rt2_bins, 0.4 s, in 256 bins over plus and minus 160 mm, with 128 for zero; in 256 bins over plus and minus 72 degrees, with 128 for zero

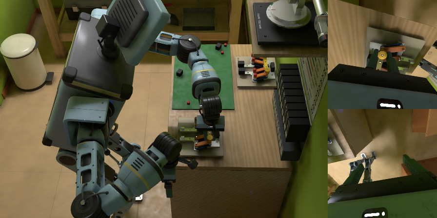R 329 -383 222, 0 0 -100, 0 -100 0, 110. L 478 -86 75, 0 0 -100, -100 1 0, 24. Base. Camera 417 -1182 1563, -7 64 -76, 100 5 -5

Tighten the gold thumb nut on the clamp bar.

0 128 128 128 128 128 128 0 128 128 128 128 128 77 254 128 128 128
